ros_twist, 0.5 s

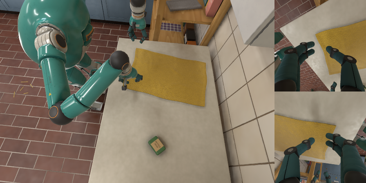R 448 -297 928, 17 27 -95, -98 2 -17, 29, tips 0 -24 145, 12 23 147, -12 23 146. L 452 -34 951, 4 -1 -100, 89 -46 4, 30, tips 0 24 146, 12 -23 147, -12 -23 147. Camera 490 -718 1598, -1 47 -88, 99 9 4

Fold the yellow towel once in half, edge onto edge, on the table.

right_twist: {linear: {x: -0.046, y: 0.036, z: -0.005}, angular: {x: -0.47, y: 0.23, z: -0.28}}
right_gripper: {position: 0.029}
right_thumb: {thumb_x: 0.000, thumb_y: 0.000, thumb_z: 0.000}
right_index: {index_x: 0.000, index_y: 0.000, index_z: 0.000}
right_middle: {middle_x: 0.000, middle_y: 0.000, middle_z: 0.000}
left_twist: {linear: {x: 0.008, y: -0.014, z: -0.050}, angular: {x: -0.02, y: -0.03, z: 0.61}}
left_gripper: {position: 0.030}
left_thumb: {thumb_x: 0.000, thumb_y: 0.000, thumb_z: 0.000}
left_index: {index_x: 0.000, index_y: 0.000, index_z: 0.000}
left_middle: {middle_x: 0.000, middle_y: 0.000, middle_z: 0.000}
